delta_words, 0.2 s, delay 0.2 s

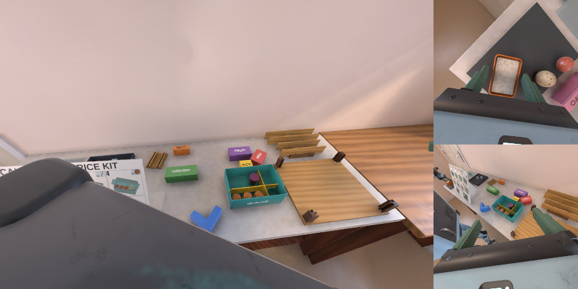R 411 200 161, -70 50 51, 59 -1 81, 110. L -868 519 119, -25 91 32, 78 0 62, 71. Base. Camera 1445, 0 68 73, 100 0 0

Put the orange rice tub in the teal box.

R right 0 L down 3 tipaway 0 close 3 B500500500
